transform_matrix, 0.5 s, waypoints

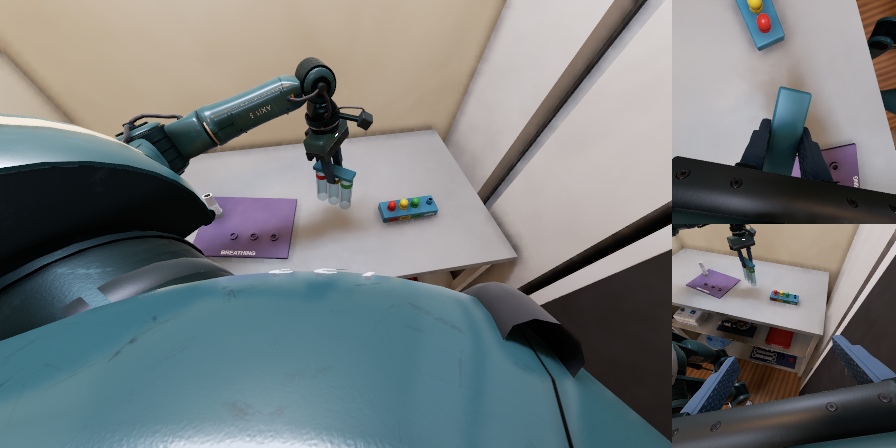R 254 -339 389, 48 66 -58, 87 -44 22, 110. L 460 269 155, 1 -18 -98, -100 -9 0, 31. Base. Head 32 56. Camera 90 38 575, 48 30 -83, 52 -85 0
right matrix: 0.114 0.870 0.480 0.254 0.609 -0.443 0.657 -0.339 0.785 0.218 -0.580 0.389; gripper: 0.110
left matrix: 0.092 -0.996 0.013 0.460 -0.979 -0.093 -0.181 0.269 0.182 0.004 -0.983 0.155; gripper: 0.031
base: 0.000 0.000 0.000
head: 0.552 0.970

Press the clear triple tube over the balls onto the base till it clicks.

right matrix: 0.114 0.870 0.480 0.254 0.609 -0.443 0.658 -0.339 0.785 0.218 -0.580 0.389
left matrix: 0.631 -0.765 0.129 0.568 -0.753 -0.644 -0.135 0.166 0.187 -0.012 -0.982 0.171; gripper: 0.000
head: 0.550 0.969
